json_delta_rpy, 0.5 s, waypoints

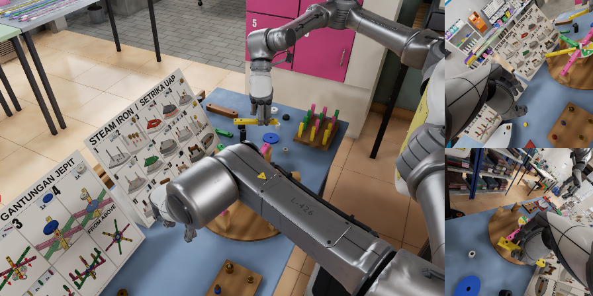R 531 22 155, -2 3 -100, -39 92 3, 10, tips 16 34 134, 27 60 136, 7 61 135, -11 47 60. L 483 533 244, 0 0 -100, -92 40 0, 32, tips 15 -27 134, 25 -75 135, 7 -75 135, -11 -44 71. Base. Camera 205 849 804, 38 -65 -66, -87 -48 -2

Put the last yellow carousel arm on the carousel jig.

{"right": {"position": {"x": -75.8, "y": 77.0, "z": 1.5}, "rotation": {"roll": 0.1, "pitch": 0.1, "yaw": 2.8}, "grip": 0.00, "thumb": {"thumb_x": 2.8, "thumb_y": 29.0, "thumb_z": -11.0}, "index": {"index_x": -4.1, "index_y": -15.2, "index_z": -6.2}, "middle": {"middle_x": -1.1, "middle_y": -12.3, "middle_z": -6.1}, "ring": {"ring_x": 0.0, "ring_y": 0.1, "ring_z": 0.0}}, "left": {"position": {"x": -0.1, "y": -0.2, "z": 0.2}, "rotation": {"roll": 0.0, "pitch": -0.1, "yaw": 0.0}, "thumb": {"thumb_x": -0.2, "thumb_y": 0.8, "thumb_z": 0.0}, "index": {"index_x": 0.0, "index_y": 0.8, "index_z": 0.0}, "middle": {"middle_x": 0.0, "middle_y": -0.4, "middle_z": 0.0}, "ring": {"ring_x": 0.0, "ring_y": 0.0, "ring_z": 0.1}}}
